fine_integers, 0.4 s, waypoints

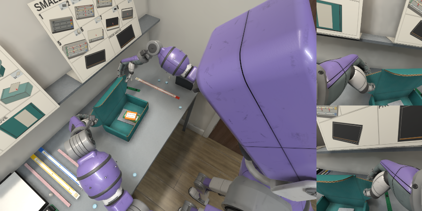R 688 -183 1004, -3 67 -74, 100 2 -2, 21, tips 15 29 125, 21 65 126, 4 65 125, -13 65 122. L 652 74 1003, 15 -65 -74, -97 -24 2, 23, tips 15 -29 125, 21 -67 125, 4 -66 125, -12 -65 122. Base. Camera 228 208 1620, 30 -47 -83, -84 -54 0
68841,-18343,100366,-17761,-17913,-6585,2123,1522,2879,12476,2105,6461,12561,409,6542,12545,-1265,6521,12195,65245,7442,100336,20315,-15777,7596,2273,1537,-2888,12456,2105,-6737,12508,425,-6585,12520,-1243,-6519,12190,0,0,0

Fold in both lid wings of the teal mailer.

68830,-18353,100372,-17762,-17916,-6584,531,1530,3706,12477,2106,5477,12566,410,5700,12547,-1265,5512,12197,65259,7451,100336,20317,-15777,7595,884,1544,-3636,12456,2104,-6047,12510,426,-5744,12523,-1243,-5510,12193,-2,4,0
